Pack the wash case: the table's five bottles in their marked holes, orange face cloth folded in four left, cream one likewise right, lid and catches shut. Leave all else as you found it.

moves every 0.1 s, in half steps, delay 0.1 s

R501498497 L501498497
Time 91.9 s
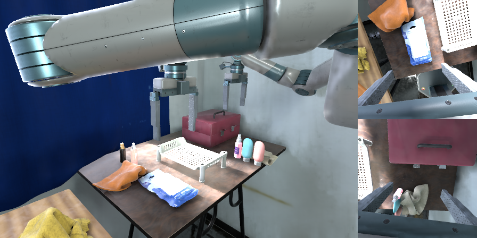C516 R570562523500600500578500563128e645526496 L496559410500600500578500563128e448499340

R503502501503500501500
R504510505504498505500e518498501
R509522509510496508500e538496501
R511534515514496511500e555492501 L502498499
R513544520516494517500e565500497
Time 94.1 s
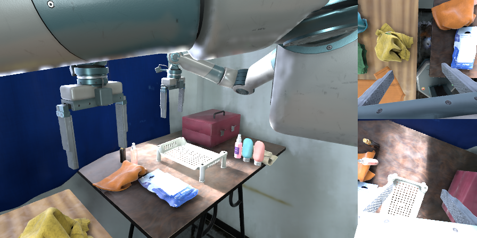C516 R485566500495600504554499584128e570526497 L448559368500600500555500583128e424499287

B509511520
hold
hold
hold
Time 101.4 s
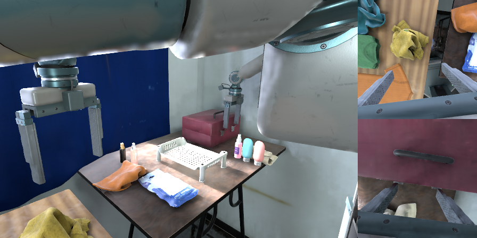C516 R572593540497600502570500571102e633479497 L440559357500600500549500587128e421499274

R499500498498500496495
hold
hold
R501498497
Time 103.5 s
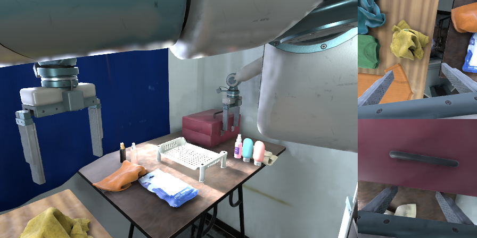C516 R572596540500600500570500571100e632484498 L440559357500600500549500587128e421499274

R501502497
hold
R502504495
R504506494
R506506493
R508508490
R510508487
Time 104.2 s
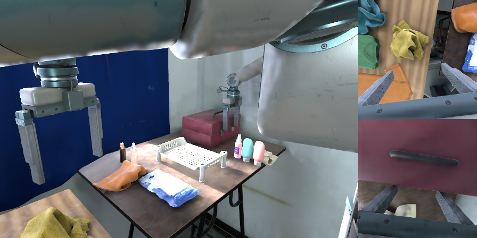C516 R572596540499600501570500571100e632483498 L440559357500600500549500587128e421499274

R513510485
R513512485
R511512486
R508512490
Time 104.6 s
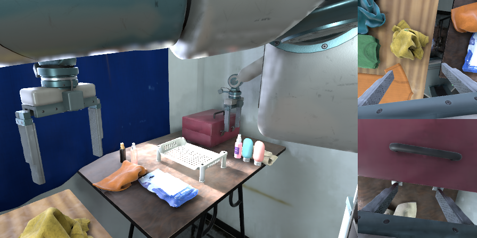C516 R574597538500600500570500571100e632482497 L440559357500600500549500587128e421499274

R507512492
R506510493
hold
hold
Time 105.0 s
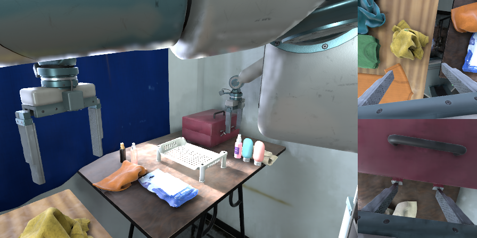C516 R575598537500600500570500571100e633482497 L440559357500600500549500587128e421499274

hold
hold
R499504498
R501506497
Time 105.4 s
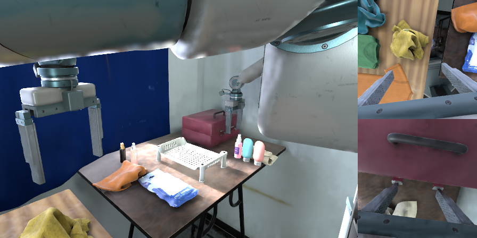C516 R575598536500600500570500571100e633482497 L440559357500600500549500587128e421499274

R502510495
R504510494
R502510495
R503508497
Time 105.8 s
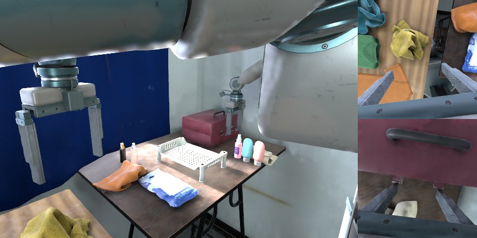C516 R576600536500600500570500571100e633482497 L440559357500600500549500587128e421499274

R501504497
hold
hold
hold
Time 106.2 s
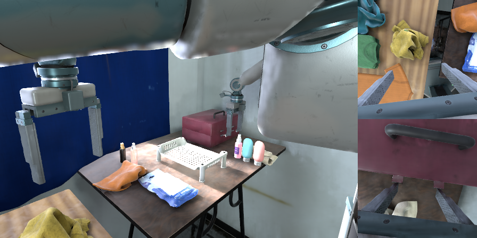C516 R576601535500600500570500571100e633482497 L440559357500600500549500587128e421499274

hold
R502484499502500504500
R503468497505500506504
R506448495509500511500
R508434494515500515504
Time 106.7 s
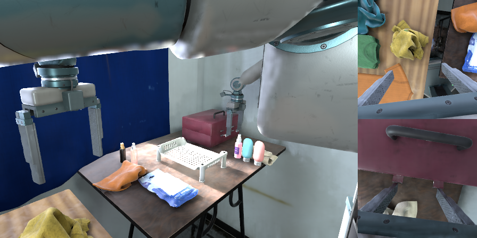C516 R576599535499600501570500571104e633480497 L440559357500600500549500587128e422499274

R503432501521500521500
R493438508525500526507
R486448513526500528500
R483452516528500527507
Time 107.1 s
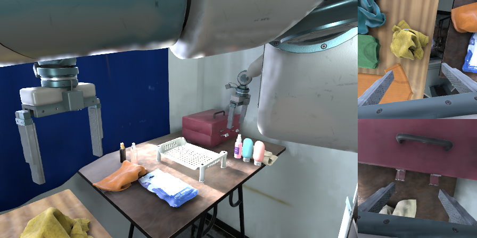C516 R577590536489599511570500571115e637465493 L440559357500600500549500587128e422499274

R483454516528500529500
R482452514528500529505
R482454513526500530500
R478454514526500530500
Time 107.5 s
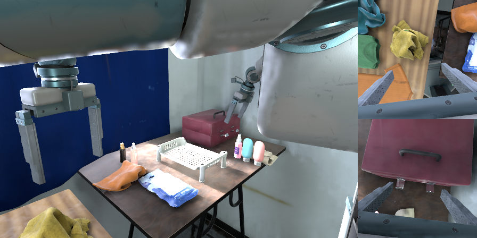C516 R574582539474593526570499571127e640457489 L440559357500600500549500587128e422499274

R478458514526500528500
R477462517526500528500
R478466519525500526500e556550468
R479470516524498524500
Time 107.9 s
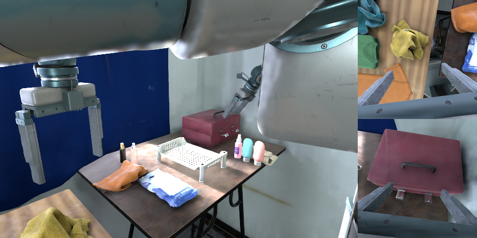C516 R571576542460583539570500571127e649459484 L440559357500600500549500587128e422499274

R482474513520498520500
R486480508515500515500
R491486504
hold
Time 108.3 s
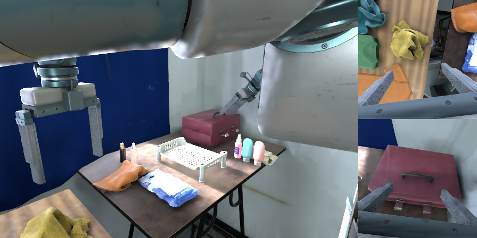C516 R567572545451573548570500571127e657467479 L440559357500600500549500587128e422499274

hold
hold
hold
R496500502
R493502508
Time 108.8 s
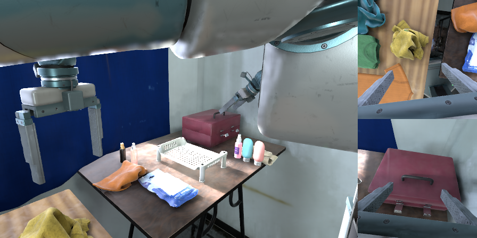C516 R567571545450571549570500571127e658469478 L440559357500600500549500587128e422499274

R484506514
R478508519
R473512523
R472514526502500499500
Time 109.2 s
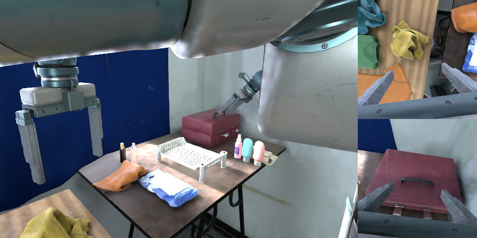C516 R564572548450571549570500571127e656470481 L440559357500600500549500587128e421499274

R473518528
R472520526
R475520522
R478520519
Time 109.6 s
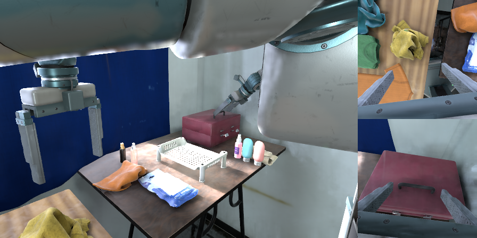C516 R559576552450571550570500571127e651473485 L440559357500600500549500587128e421499274

R484518514
R489514509
hold
hold
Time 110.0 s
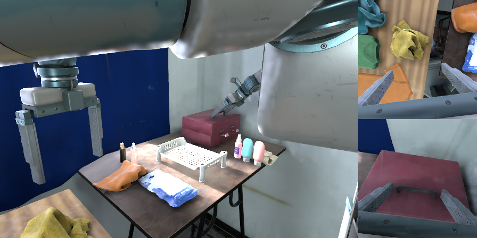C516 R557579555450571550570500571127e647476488 L440559357500600500549500587128e422499274

hold
hold
R499498498501500502495
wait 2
R503498497500500500495
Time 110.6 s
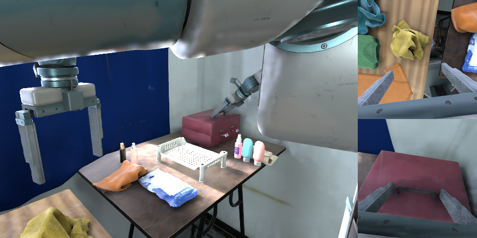C516 R556579555449570550570500571122e647477488 L440559357500600500549500587128e422499274

hold
R501496497500500500495
hold
R501496497500500500495
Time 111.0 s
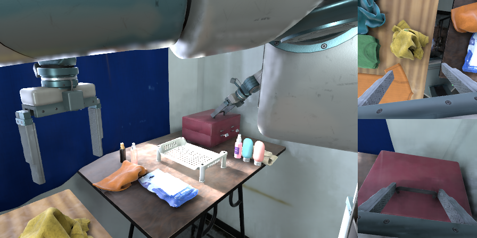C516 R556579555449570550570500571112e647477488 L440559357500600500549500587128e422499274

hold
R501498497502500499495
hold
hold
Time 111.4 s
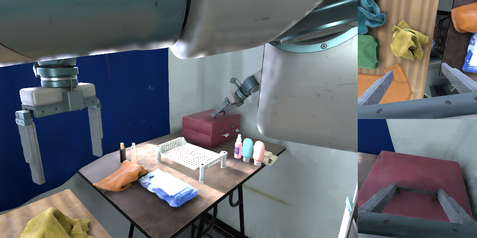C516 R556579555449570550570500571109e647477488 L440559357500600500549500587128e422499274

hold
hold
R500494500499500498500
R498490501
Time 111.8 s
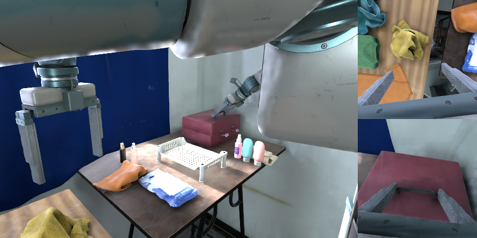C516 R556579555449570550570500571109e647477488 L440559357500600500549500587128e422499274

R496482506498500496500
R491474509498500495500
R487466515496500495500
R483462516495500494500
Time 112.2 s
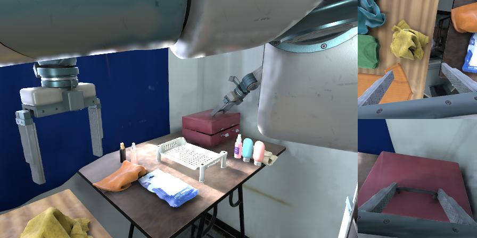C516 R555577556451573548570500571109e646475489 L440559357500600500549500587128e421499274

R479458521495500494500
R474458525494500492500
R471458528494500492500
R469460529494500492500
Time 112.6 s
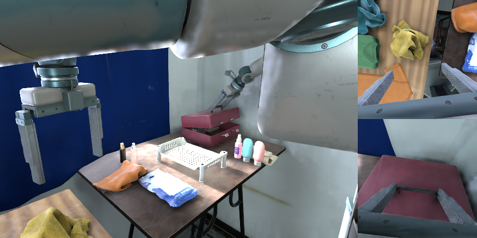C516 R553572558454576545570500571109e643471490 L440559357500600500549500587128e421499274

R468464532494500492500
R468468532494500492500
R471476528495500494500
R476482524496500495500
